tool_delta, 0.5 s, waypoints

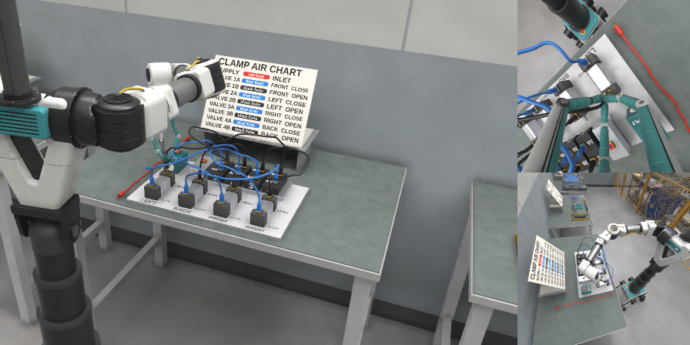R -288 844 1604, 9 96 -26, -2 26 97, 2, tips 0 -6 200, 4 3 200, -8 7 200. Base. Camera 1803, 2 48 87, 100 -5 0

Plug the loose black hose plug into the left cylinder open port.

R500502509500500500498t500510496i490494496m511492496 B500500500
